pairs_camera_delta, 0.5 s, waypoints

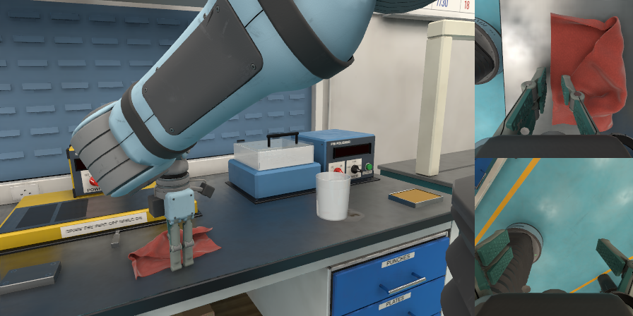R 838 18 424, 4 98 21, 93 4 -37, 120. L -120 198 619, 2 97 23, -56 -18 81, 23. Camera 339, -4 -98 -21

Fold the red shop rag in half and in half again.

R: position x=-1 y=+0 z=+0 rotation rx=+0.1 ry=+0.0 rz=-0.1 | L: position x=-2 y=+4 z=+4 rotation rx=+0.0 ry=+0.3 rz=-0.2 grip=-16
